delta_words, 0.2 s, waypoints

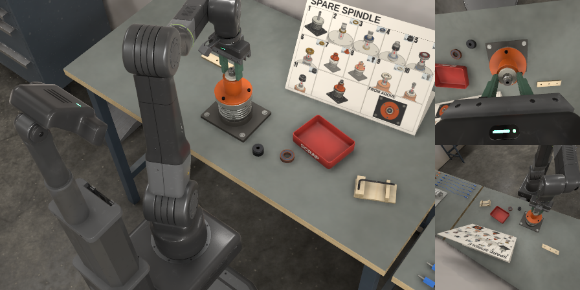R -58 1159 1179, 0 100 0, -77 0 64, 40. Base. Camera 1349, -7 78 62, 100 9 0

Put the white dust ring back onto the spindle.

R down 1 near 1 open 14 B500500500
